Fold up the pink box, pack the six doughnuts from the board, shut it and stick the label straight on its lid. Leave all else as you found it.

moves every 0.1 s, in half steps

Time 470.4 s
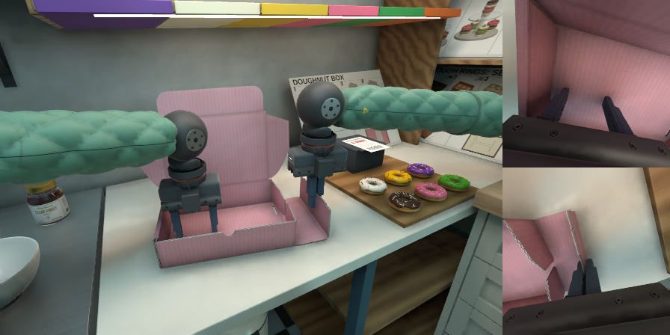C524 R529575380498600499598502519002e654539399 L464581360497600499598503518060e388510271

R496490498
R496486498504502500500
R495486497 L499522497
R495486497504500497500
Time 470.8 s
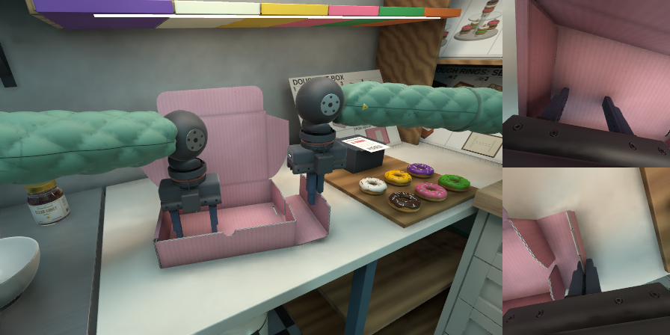C524 R529573380499600500598501519002e653538400 L464581360497600499598503518060e388510271

R493486496
R493486496504500497500
R493486496
R493486496503500499500
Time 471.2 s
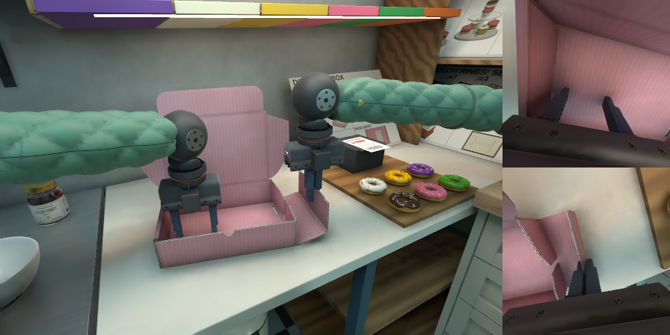C524 R528571380501600500598499519002e650537401 L464581360497600499598503518060e388510270

R493486496503500499500
R491486496504500497500
R491488496504500497500
R491488496504500497500
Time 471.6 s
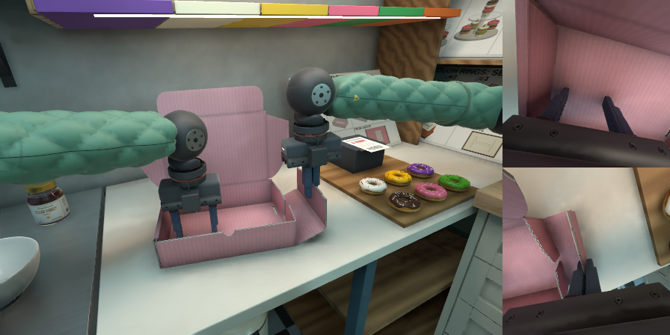C524 R527569380504600501598496519002e647535402 L464581360497600499598503518060e388510270

R491488496504500497500
R488488496504500497500
R488488496504500497500e481484506
R489488495504500497500
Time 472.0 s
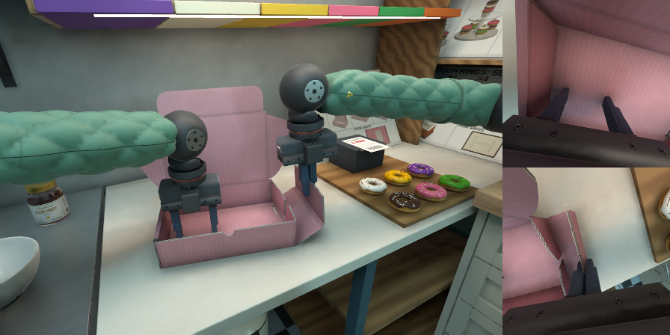C524 R525567380508600502598492519002e644533403 L464581360497600499598503518060e388510271

R489490495504500497500e479480505
R491492496504500497500
R489490495503500499500e482482505 L501524498
R489492495504500497500
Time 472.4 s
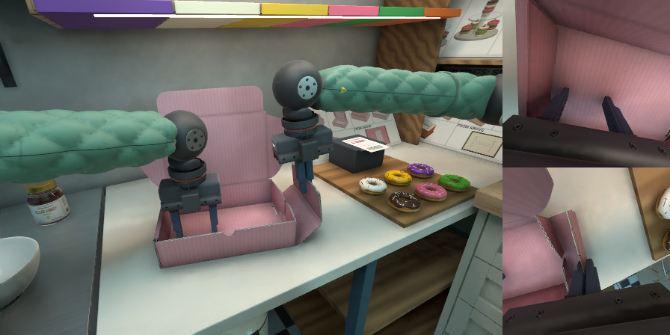C524 R523565379510599502598490519002e641529404 L464581360497600499598503518060e388510271

R487492496504500497500e481480506
R488492496504500497500
R488492496503500499500e482482505
R487492496503500499500
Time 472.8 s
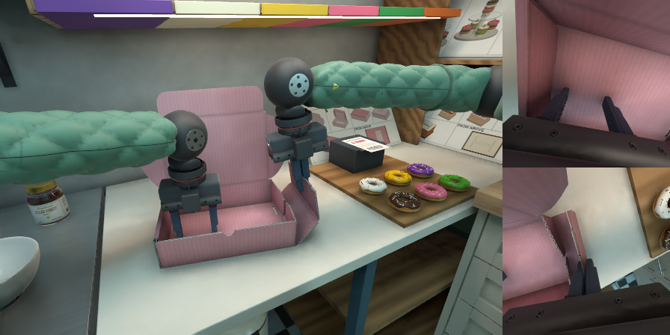C524 R521564379514599503597486519002e637525405 L464581360497600499598503518060e388510271

R487494496503500499500e480482504 L499522497e503516508
R488494496504500497500
R487494496504500497500e478482505
R487494496504500497500 Le503518508
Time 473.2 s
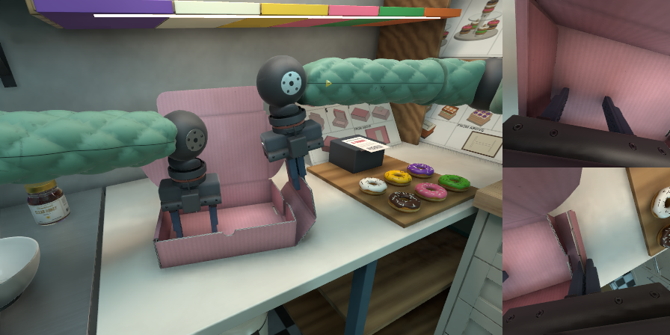C524 R519562379517598504597482518002e633521405 L464581360497600499598503518060e388509271

R487494496503500499500e481480502
R489496495502500496500 L499524497
R487494496503500499500e481474502
R487496496502500496500
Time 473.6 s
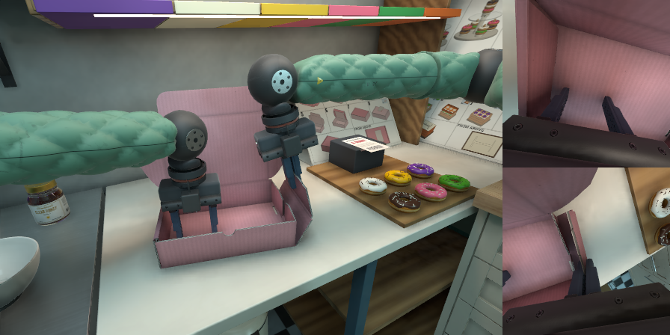C524 R517561378520598504596479518002e629516406 L464581360497600499598503518060e388510271

R488496496e479480501 L501522498
R489496495502500496500
R489496495e478480500 L500524496
R487496496502500496500
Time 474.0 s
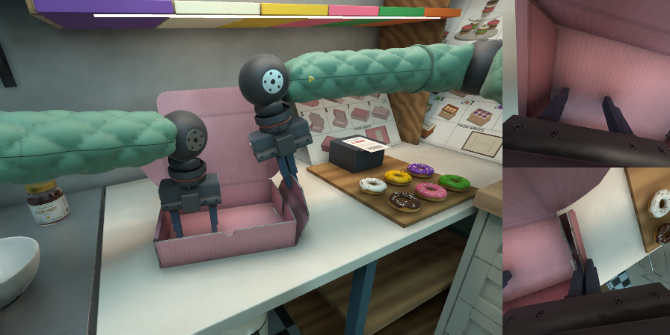C524 R515561378524597505595476518002e626511406 L464581360497600499598503518060e388510271

R487498494502500496500e475480501
R489498495502500496500e476478499
R487498496502500496500
R487498496502500496500e473482500
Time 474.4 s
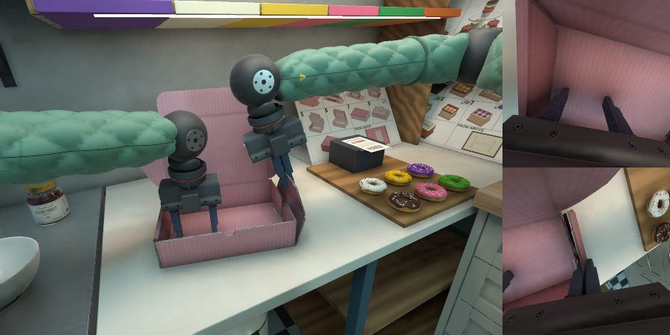C524 R513561377527596505595473518002e621506406 L464581360497600500598503518060e388510271

R487498496502500496500
R489500495e479484498
R488500496502500496500
R488502496e476488499
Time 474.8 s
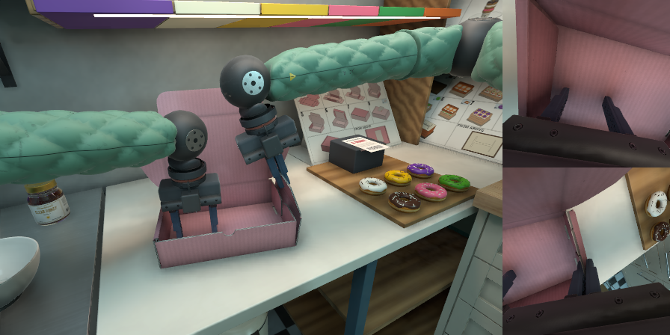C524 R511560377530595506593469518002e617502405 L464581360497600500598503518060e388510271

R488500496503500499500
R490500497e484482496
hold
hold
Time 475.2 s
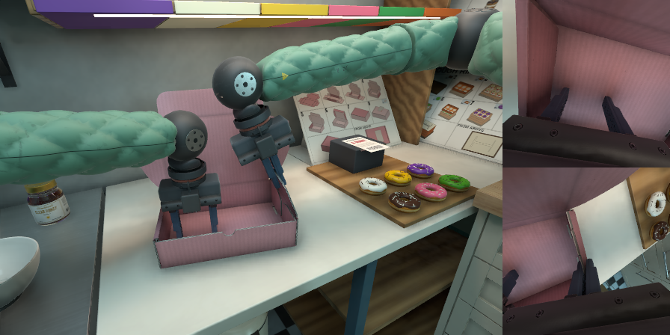C524 R508560376532594506593467518002e614498405 L464582360497600500598503518060e388510271

hold
R495502497500500504514
R489502495501500507528
R483504494500500509500
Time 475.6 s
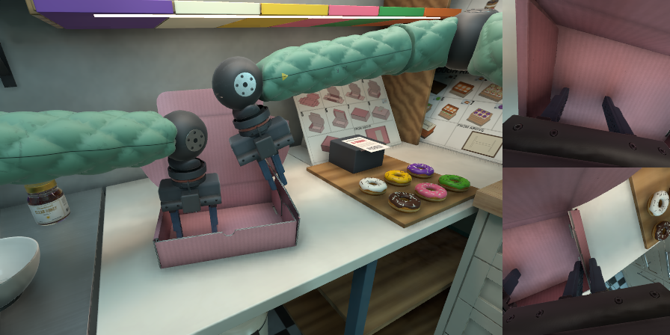C524 R507561376530595506593469518023e614499405 L464582360497600500598503518060e388510271

R479500494500500509520
R476500495499500511500e492506503
R476502495497500514500
R480502495496500516500
